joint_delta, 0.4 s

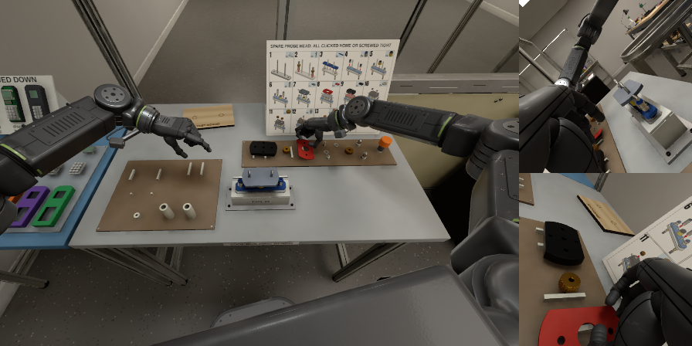R joints 77 60 -98 80 126 -34 -37, 578 -278 31, -3 25 -97, 80 59 13, 13, tips 14 21 90, 14 58 92, 5 36 62, -8 33 55, -18 33 50. L joints 78 34 -85 71 144 -73 -87, 518 60 133, -15 -40 -90, 32 84 -43, 46, tips 12 1 103, 13 -79 103, 5 -36 62, -8 -33 55, -18 -32 50. Torso joints 740. Base. Head -13 53. Camera 126 -18 535, 58 -13 -80, -23 -97 0

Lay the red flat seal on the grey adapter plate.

R435420613320612268205499t500500500i500500500m500500500r500500501l501500500 L500500500500500500500499t500500500i500501500m500500500r500500499l500500500 B500500500 E500500
